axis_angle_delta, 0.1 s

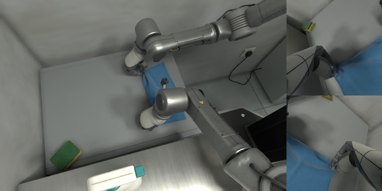R 548 -405 732, -37 0 -93, 93 0 -37, 0, tips 17 43 134, 19 58 135, 7 48 71, -11 46 64. L 550 -175 732, -37 0 -93, -93 1 37, 0, tips 17 -44 133, 18 -59 134, 7 -47 73, -11 -44 65. Camera 666 41 1504, -11 -40 -91, -97 26 1

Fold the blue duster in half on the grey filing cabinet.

right position: 0.0 0.0 0.2; gripper: 0.3; thumb: -0.1 -0.7 0.1; index: -0.2 0.6 0.1; middle: -0.1 0.0 0.7; ring: 0.0 -0.2 0.5
left position: 0.0 0.0 0.2; gripper: 0.4; thumb: -0.2 0.9 0.1; index: -0.1 -0.7 0.1; middle: 0.0 0.0 0.3; ring: 0.0 0.0 0.5
